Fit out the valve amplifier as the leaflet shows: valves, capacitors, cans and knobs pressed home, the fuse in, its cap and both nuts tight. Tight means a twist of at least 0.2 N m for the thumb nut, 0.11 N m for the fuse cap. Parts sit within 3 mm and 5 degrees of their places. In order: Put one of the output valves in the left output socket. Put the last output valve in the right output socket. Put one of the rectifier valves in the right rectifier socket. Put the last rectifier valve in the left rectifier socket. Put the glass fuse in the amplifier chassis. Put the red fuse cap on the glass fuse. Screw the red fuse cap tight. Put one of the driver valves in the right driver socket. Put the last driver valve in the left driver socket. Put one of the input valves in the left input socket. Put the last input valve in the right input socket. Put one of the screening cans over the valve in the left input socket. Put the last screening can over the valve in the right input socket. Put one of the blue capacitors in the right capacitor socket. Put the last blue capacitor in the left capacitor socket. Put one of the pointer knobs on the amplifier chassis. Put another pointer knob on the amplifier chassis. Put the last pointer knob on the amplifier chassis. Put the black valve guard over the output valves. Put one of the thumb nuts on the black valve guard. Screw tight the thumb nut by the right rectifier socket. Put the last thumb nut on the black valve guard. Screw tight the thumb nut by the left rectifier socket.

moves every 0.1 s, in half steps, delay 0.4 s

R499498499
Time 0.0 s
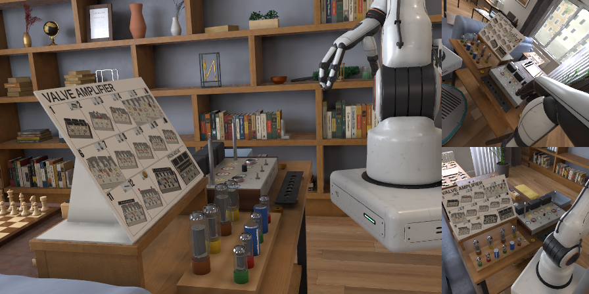C511 R599519582497600496401497489136t521485675i530648677m506649678r482650673l460647646e602434497

hold
Ri501500500m501500500r500485502l500497502
Ri503500500m502500500r501441491l502469509
Ri503500500m503500500r502417458l509424494
Rr503432425l510415454
Rr502471436l506448436
Rr501495468l501487452
Rr501500493l500502483
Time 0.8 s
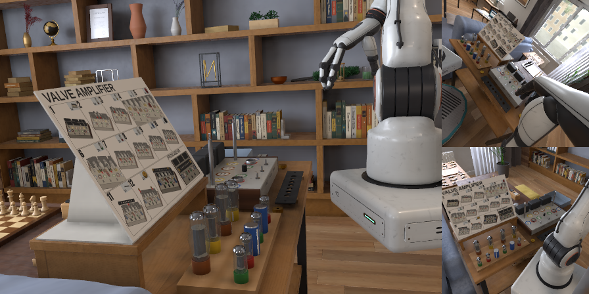C511 R599519582497600496401497489136t521485675i531648677m507649678r482624674l461637651e602434497

Rr501500497l501501496
Rl501500497 B498497500
Rl501500497 B493488500
B486476500
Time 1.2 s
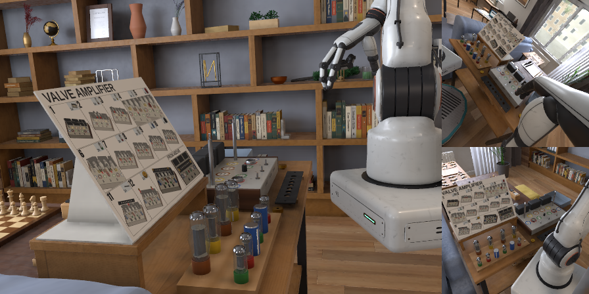C511 R599518582497600496401497489136t521484675i533648677m509649678r485557596l469554590e602434497

R500502503l500501498 B480465500
B475456499
B473450499
B471447499
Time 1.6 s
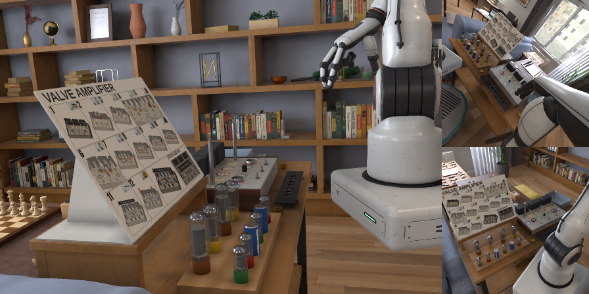C511 R601518585497600497401497489136t521484675i533648677m509649678r486557594l470554586e603434499

B470447500
B472451500
B475457499
B480465499
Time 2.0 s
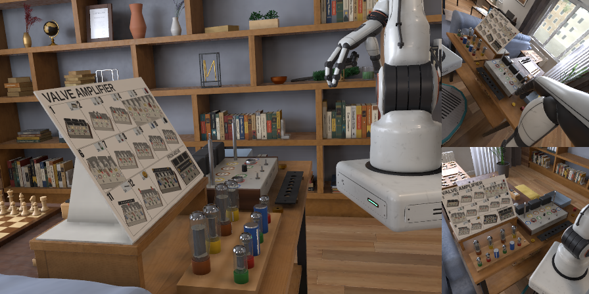C511 R610519606497600496401497489136t521484675i533648677m509649678r486557594l470555585e611434518

B487476500
B494488500
hold
hold
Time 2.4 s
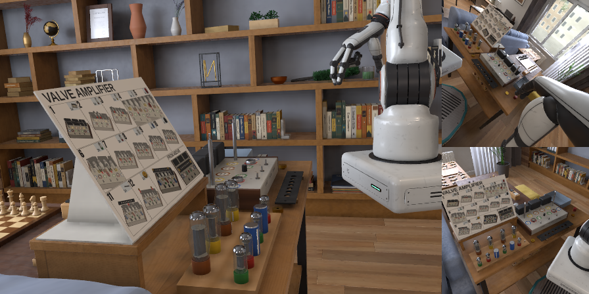C511 R620519628497600496401496489136t521484675i533648677m509649678r486557594l470555585e621434541

hold
hold
R499500499
R497506497e500508500
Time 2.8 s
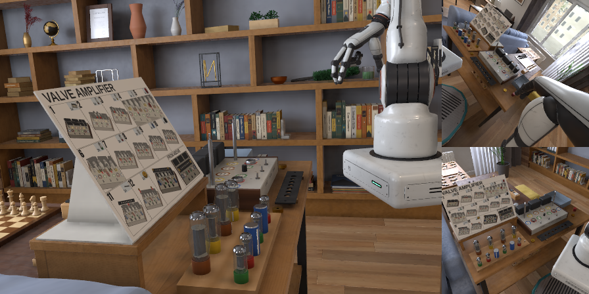C511 R622518633497600496401497489136t521484675i533648677m509649678r486557594l470555585e623434548

R497520497e500522500
R499534499e500536500
R500544497e500542500
R500550497e501544501
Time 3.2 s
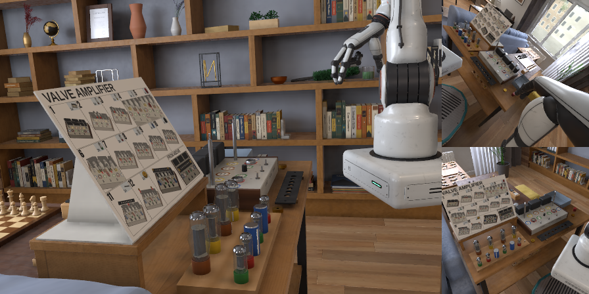C511 R622519633497600496401497489136t521484675i533648677m509649678r486557594l470555585e624434548

R497548497e501542501
R497540497e500540500
R497538497e500540500
R499536499e500540500
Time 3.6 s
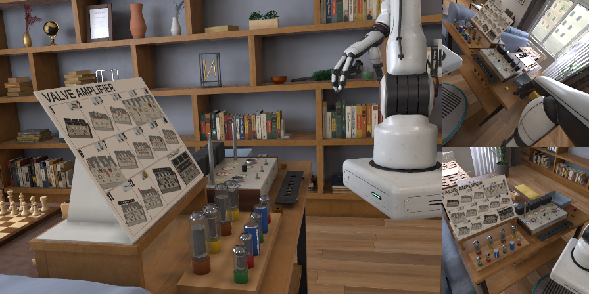C511 R622528633497600496401497489136t521484675i533648677m509649678r486557594l470555585e624441548

R499538499e500540500
R499538499e500540500
R497538497e500540500
R497538497e500540500
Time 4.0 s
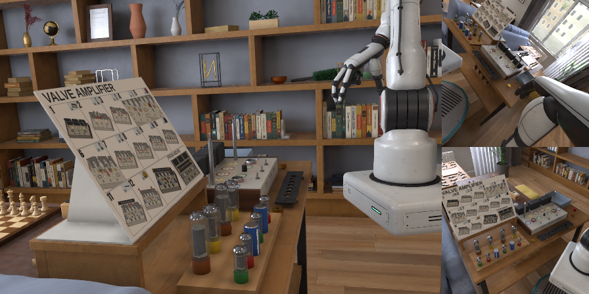C511 R622536633497600496401497489136t521484675i533648677m509649678r486557594l470555585e624450548

R500532497e500540497
R500518497e500532497
R499504499
hold
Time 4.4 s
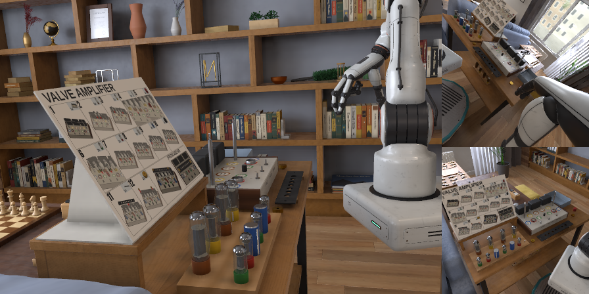C511 R622546633497600496401497489136t521484675i533648677m509649678r486557594l470555585e624459548

hold
hold
hold
R481496488500502500500t500501500i501498501
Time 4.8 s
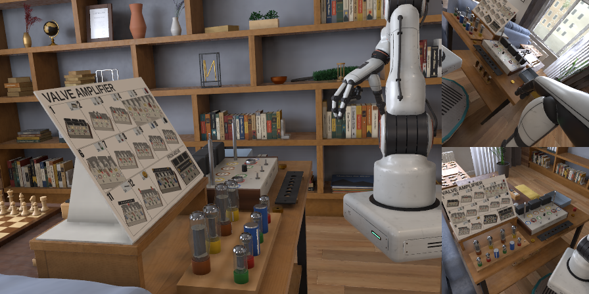C511 R622550633497600496401497489136t521484675i533648677m509649678r486557594l470555585e623465548

R459494479500504500500t500506502i500494502m500497501r499501499l501500499
R435488468501504499500t500502501i500495501m500498500r499500500l501500500
R419486461501506499500t500505501i500493500m500493500r500500501
R415484460501508501500t500505500i500498499m500489499r500500501
R415484460500508503500t500508501i500496500m500489500
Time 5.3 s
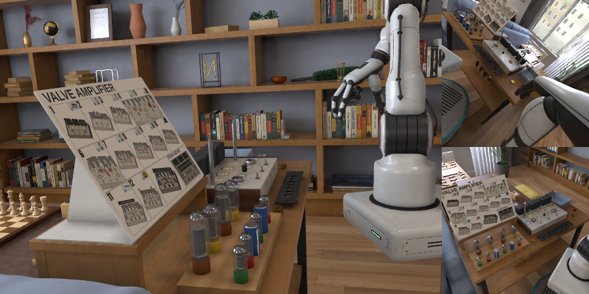C511 R620550632497600496401496490136t521485675i533648677m509649678r486557593l470555585e623465547

R412484457500506503500t500510500i500495500m500495500
R412484457501506501500i500492500m500494500
R414484457500508503500t500503498i500490500
R414484457500508503500t500504499i500490500m500493500
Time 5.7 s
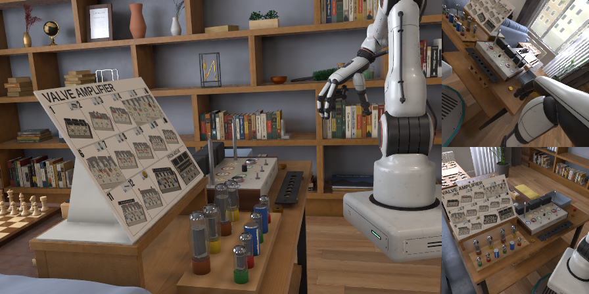C511 R604547625498600496400498495129t521490676i533640678m509641678r486557594l470555585e617461535

R414484457500506503500t500509500i500490500m500490500
R414484457500506503500t500512500i500495500m500488500
R413482459500508503500t500510500i500496500m500489500
R416484459500508503500t500510500i500493500m500494500
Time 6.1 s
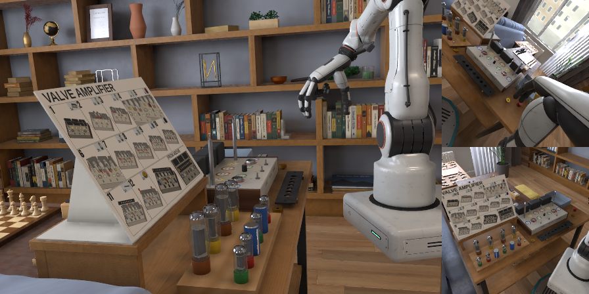C511 R585544616498600496400498500110t522500677i533631678m509632678r486557594l470555585e614460522

R416484459502508504500t500510500i500489500m500495500
R416486459502506504500t500510500i500489500m500493500
R413484459502506504500t500503500i501500500
R417484460500508503500t500506499i500497499m500495499r500500498l500500498
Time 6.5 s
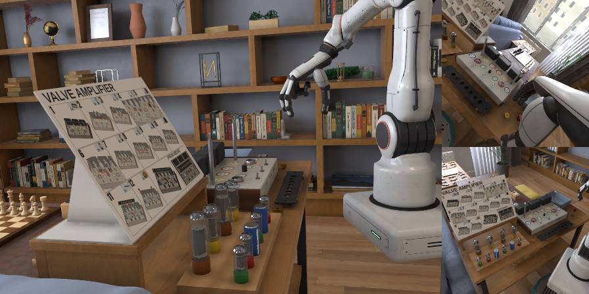C511 R566541607498600496400498506087t522512677i533621678m509619678r486557594l470555585e615460512

R425484464500508503500t499500500i500497500m500498500r500501500l500500499
R436486469t500505500i500492500m500494500r500500501
R452490475502504504500i500496500m500496500r500500501l500500501
R467494483t500504500i500495500m500495500
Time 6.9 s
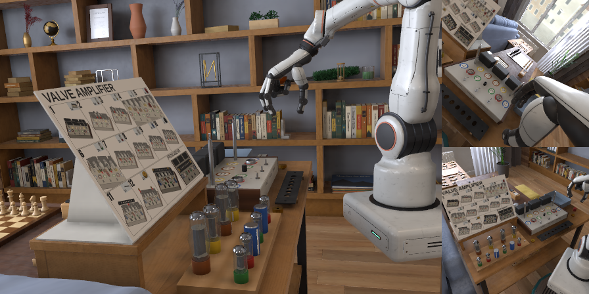C511 R547538599498600497401498511067t522523677i533610678m509611678r486557594l470555585e618460506

R481496491t500504500i500495500m500496500
Rt500504500m500496500
Rt500501500i500499500m500499500
Rt500508498i500496499m500496499r500500498l501500498
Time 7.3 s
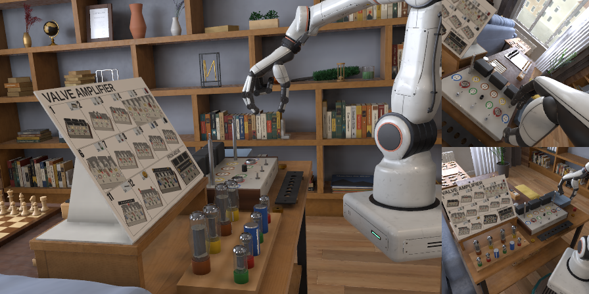C511 R534535592498600497401499515059t521526677i534606678m509606678r486557594l470555584e622461506

R500500497t500502500i500499500m500499500r499500500l501500500
R495500479t500504500i500498500m500498500r500500499l501500500
R488500457500502500500t500498501i500501501m500501501r500500501l500500501
R483500433i500501500
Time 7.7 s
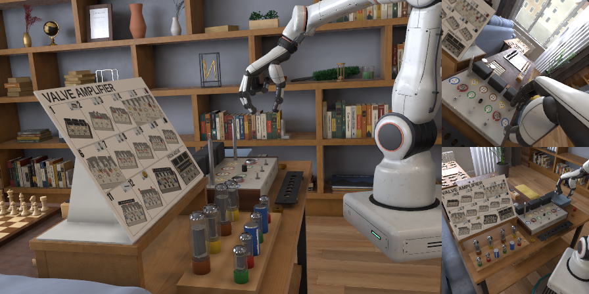C511 R530535591497600497401497516049t522531677i534600678m509601678r486557594l469555585e622461506

R476498416500502500500
R476498413t500499500
R486498447499502501500
R496500483
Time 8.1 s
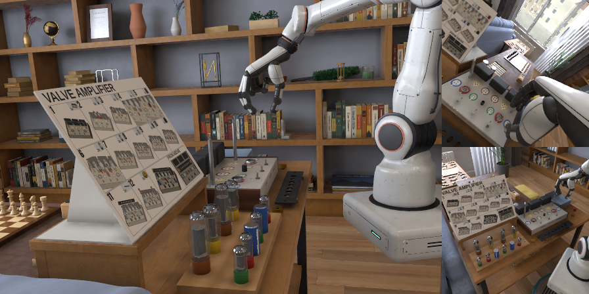C511 R529535588496600497401497517043t522535676i534599678m509599677r486557593l470555584e625461504

R500500500
hold
hold
hold
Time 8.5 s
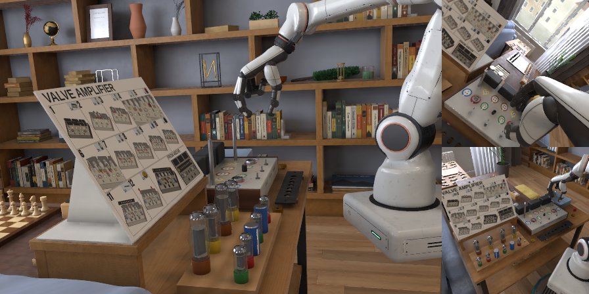C511 R525535570497600498402497519045t521533677i534600678m509600678r486557594l470555584e634464499

R496500499 B499500500
R490500499 B496500500
R486498501 B493501500
R483498501 B490501500
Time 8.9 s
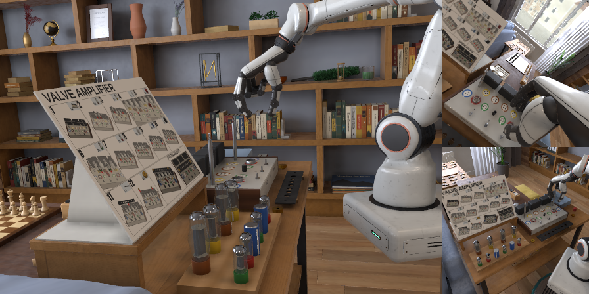C511 R525535570496600497402497519046t521533677i534600678m509600678r486557594l470555584e634464499

R479500500 B489501500
R476500500 B487501500
R472500499 B486501500
R473498500 B486501500
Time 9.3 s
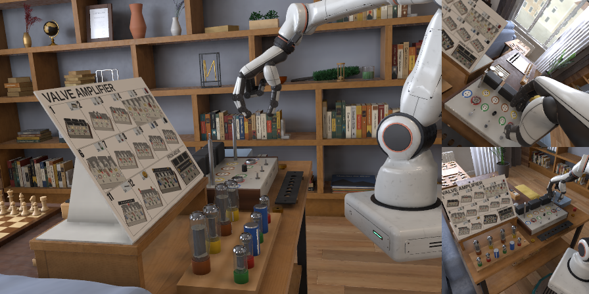C511 R524535570496600497402497519046t521533677i534600678m509600678r486557594l470555584e635464500

R472500499 B486501500
R474500498 B487501500
R477498498 B488501500
R482500499 B490501500
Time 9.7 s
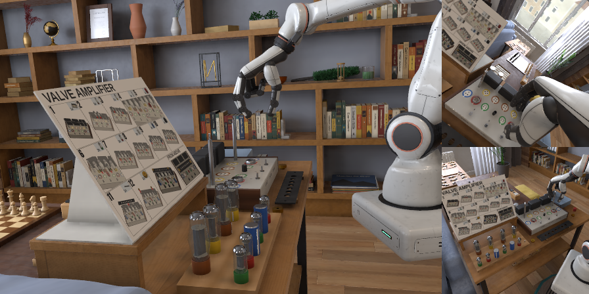C511 R524535570497600497402497519046t521533677i534600678m509600678r486557594l470555584e638462504

R486500501 B492501500
R489498501 B494501500
hold
R499500499
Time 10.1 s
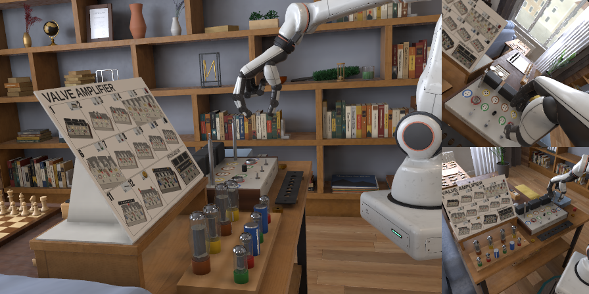C511 R524535570497600497402497519046t521533677i534600678m509600678r486557594l470555584e641461508

hold
hold
hold
R493500480t500501500m500499500
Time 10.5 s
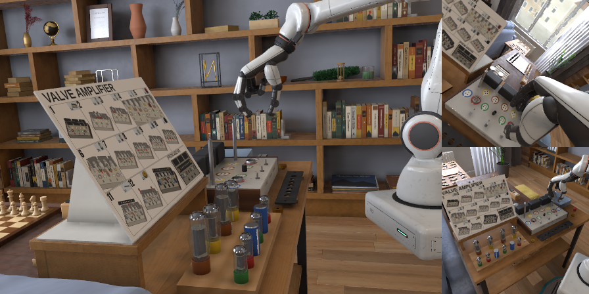C511 R525534570496600497402497519046t521533677i534600678m509600678r486557594l470555584e643461509

R488500457t500505499i500498500m500498499r500500499l501500499
R481500434500502500500t500502500m500498500r500501500l501500500
R476498416500504500500t500504500m500498500r500500499
R473500408t500498500i500501500m500501500r500500501
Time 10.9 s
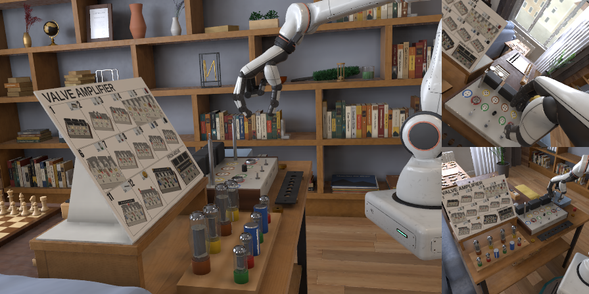C511 R524535570496600497402497519046t521533677i534600678m509600678r486557594l470555584e643461509

R473500405501502501500i500500501m501500500
R473500408499502501500t500498500i500500501
R472500406i500499500
R472500406497502500500
